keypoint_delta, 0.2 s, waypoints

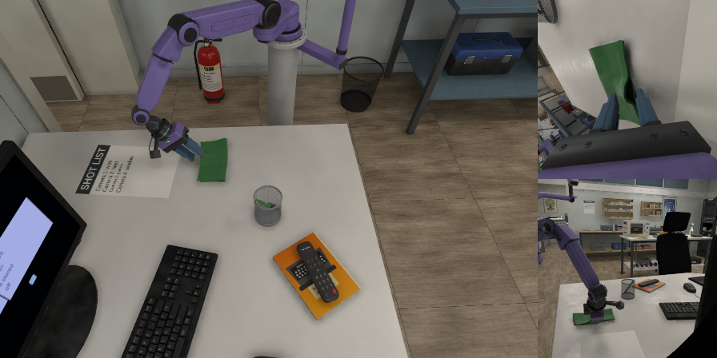R -236 885 788, 62 79 0, -79 62 0, 32. Camera 924, 0 79 61, 100 -1 0

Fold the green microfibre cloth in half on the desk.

R495487499487513501483506501
